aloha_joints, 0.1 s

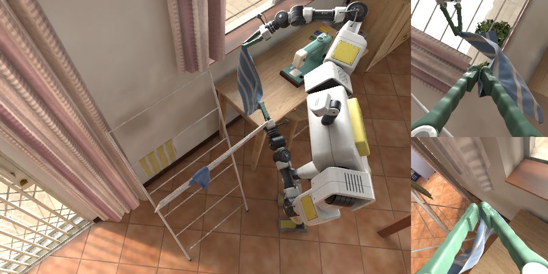R joints 70 129 -40 119 -17 23 128, 509 -579 1218, 79 23 -57, 9 -96 -26, 2. L joints 44 -4 -71 103 8 -6 -68, 384 -309 1024, 39 -88 27, -11 -34 -93, 1. Torso joints 391. Camera 554 772 2408, 8 -51 -85, -99 -10 -4
[0.768, -0.065, -1.243, 1.801, 0.135, -0.103, -1.186, 0.01, 1.219, 2.259, -0.704, 2.076, -0.294, 0.406, 2.226, 0.02, 0.391]

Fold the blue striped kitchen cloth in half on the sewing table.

[0.784, -0.085, -1.228, 1.818, 0.105, -0.214, -1.137, 0.00, 1.178, 2.227, -0.736, 2.099, -0.323, 0.218, 2.271, 0.00, 0.391]
